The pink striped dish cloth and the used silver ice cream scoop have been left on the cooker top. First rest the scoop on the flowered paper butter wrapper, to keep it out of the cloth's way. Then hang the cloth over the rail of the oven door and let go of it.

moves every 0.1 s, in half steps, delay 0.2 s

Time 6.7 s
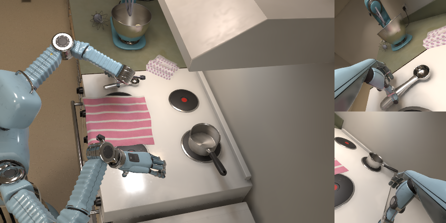C548 R524780421500600500597500526108t516523626i525655627m507655627r489656622l472656603e464750340 L488808565499600500536500407054t516446628i525377627m506375628r489376622l472374606e431749547

L500514500
hold
Li500500501
L500506500
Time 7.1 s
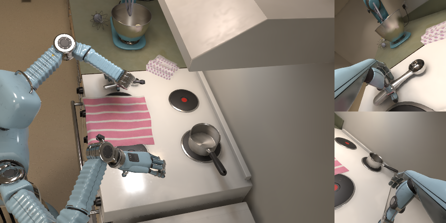C548 R524779421500600500597500526108t516523626i525655627m507655627r489656622l472656603e464750340 L488813565500600500536500407050t516444628i525378627m506377627r489377622l472374606e432749547

Lt500496499i500505500m500505500r500505500l500505500
L501500496
L504494490t500495499m500505500r500505500l500505500e508490491
L502492491t500499500i500501501m500501500r500503500l500503500
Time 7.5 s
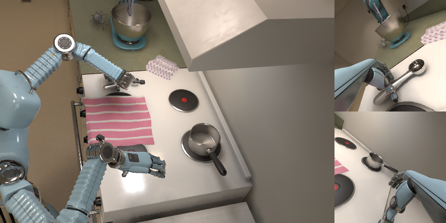C548 R524780421500600500597500526108t516523626i525655627m507655627r489656622l472656603e464750340 L488813565500600500536500407047t516442627i525379627m506379627r489379622l472377606e432749547

Lt500497500i500502500m500502500
Lt500494500i500505500m500503500
L499500502t500498500i500501500m500501500
L500500500t499501500i500500501m500501500
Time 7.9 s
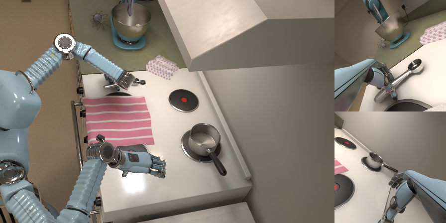C548 R524779421500600500597500526108t516523626i525655627m507655627r489656622l472656603e464751340 L489812564500600500536500407039t517438627i525383627m506383627r489383622l472381606e432747546

Li500499500
hold
Lt500497499i500505500m500505500r500505500l500505500
Li500505500
Lt500496499i500505500m500505500r500505500l500505500
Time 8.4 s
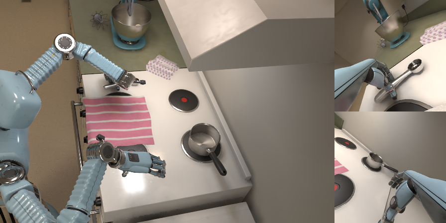C548 R524780421500600500597500526108t516523626i525655627m507655627r489656622l472656603e464751340 L489812564500600499536499407037t516437627i525385627m506384627r489383622l472381606e432747546

Lt500495502i500505500m500505500r500505500l500505500
Lt500495500i500505500m500505500r500505500l500505500
Lt500494499i500505500m500505500r500505500l500505500
Lt500498500i500501500m501500500r500505500l500504500
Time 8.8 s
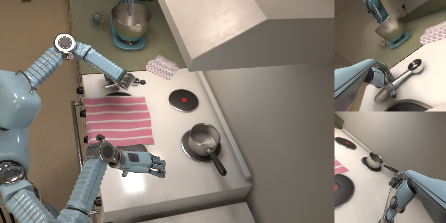C548 R524780421500600500597500526108t516523626i525655627m507655627r489656622l472656603e464751340 L489812564500600499536499407026t516432627i525390627m506390627r489389622l472387606e432747546

Lt500495500i500501500l500503500
Lt501492499i499503499m500501499r500501500
Lt501491498i499504499
Lt500492498i499505499m499504499l500501500
